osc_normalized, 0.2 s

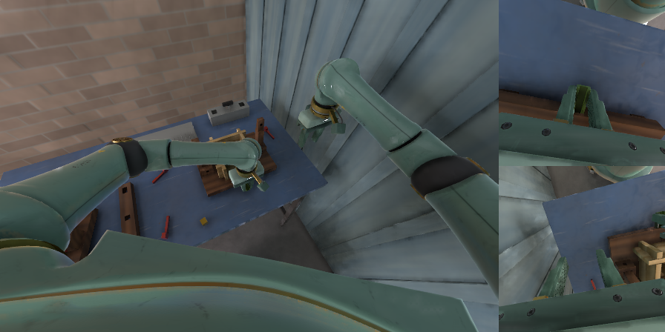R 521 -119 196, 0 0 -100, -57 82 0, 45. L 397 69 33, -1 0 -100, -57 82 0, 19. Base. Camera 118 12 614, 54 9 -84, 17 -99 0

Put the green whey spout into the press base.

[0.000, 0.000, 0.000, 0.000, 0.000, 0.000, 0.19, 0.028, 0.015, 0.000, 0.000, 0.000, 0.000, 0.83, 0.000, 0.000, 0.000]
